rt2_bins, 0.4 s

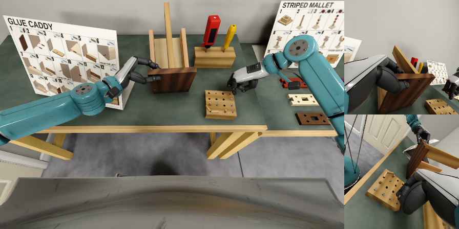R 475 -246 891, 0 0 -100, 17 99 0, 0, tips 21 44 80, 18 48 124, 6 44 75. L 482 50 985, 18 -88 -44, -95 -4 -32, 11, tips 15 -32 124, 20 -58 125, 3 -59 125. Base. Head 0 62. Camera 125 0 1365, 47 0 -88, 0 -100 0

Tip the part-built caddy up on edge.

0 128 128 128 128 128 128 255 128 128 128 128 128 128 128 128 128 153 131 132 126 160 128 254 128 128 128 128 128 128 128 127 129 128 128 128 128 128
